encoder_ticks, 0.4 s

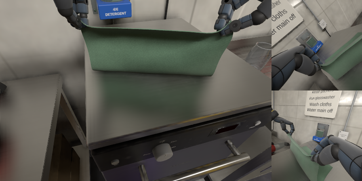R joints 100 78 -126 123 165 8 -51, 432 -249 1255, 21 61 -77, 92 15 37, 0, tips 19 33 106, 26 44 107, 7 44 107. L joints 95 22 -109 104 31 -54 88, 528 9 1256, 28 -12 -95, -88 35 -31, 0, tips 16 -36 105, 26 -41 107, 7 -41 107. Torso joints 614. Head -15 44. Camera 214 -22 1353, 69 -19 -70, -26 -97 0
3189,2939,609,3451,3924,2138,1472,0,19,33,106,26,44,107,7,44,107,3128,2300,806,3226,2399,1430,3049,0,16,-36,105,26,-41,107,7,-41,107,614,1878,2548

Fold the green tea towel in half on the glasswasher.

3313,2915,483,3445,3926,2147,1524,0,21,68,86,26,21,91,7,30,99,3150,2282,795,3195,2454,1444,3031,0,21,-66,88,26,-19,91,7,-28,99,614,1877,2547
